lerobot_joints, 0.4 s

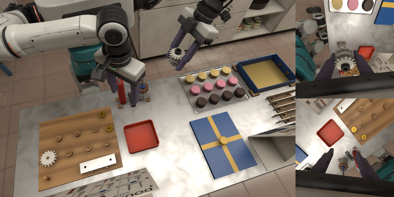R joints 116 10 -91 82 -65 97 -51, 431 4 1077, 1 0 -100, -82 -57 -1, 72. L joints -25 117 45 115 137 -76 135, 371 217 1086, 4 -43 -90, 100 8 0, 56. Torso joints 330. Base. Camera 741 -61 1573, -46 22 -86, 40 92 2
{"right_j1.pos": 116.1, "right_j2.pos": 10.1, "right_j3.pos": -90.8, "right_j4.pos": 82.3, "right_j5.pos": -65.4, "right_j6.pos": 96.7, "right_j7.pos": -51.0, "right_grip.pos": 57, "left_j1.pos": -24.9, "left_j2.pos": 116.6, "left_j3.pos": 45.0, "left_j4.pos": 114.7, "left_j5.pos": 136.8, "left_j6.pos": -76.3, "left_j7.pos": 134.7, "left_grip.pos": 44, "t1.pos": 330.0, "forward.pos": 0.0, "left.pos": 0.0, "turn_left.pos": 0.0}

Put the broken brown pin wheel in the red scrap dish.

{"right_j1.pos": 117.1, "right_j2.pos": -1.8, "right_j3.pos": -86.7, "right_j4.pos": 81.8, "right_j5.pos": -63.7, "right_j6.pos": 95.6, "right_j7.pos": -51.6, "right_grip.pos": 57, "left_j1.pos": -22.8, "left_j2.pos": 109.5, "left_j3.pos": 41.9, "left_j4.pos": 108.1, "left_j5.pos": 133.0, "left_j6.pos": -85.6, "left_j7.pos": 126.6, "left_grip.pos": 37, "t1.pos": 330.6, "forward.pos": 0.0, "left.pos": 0.0, "turn_left.pos": 0.0}
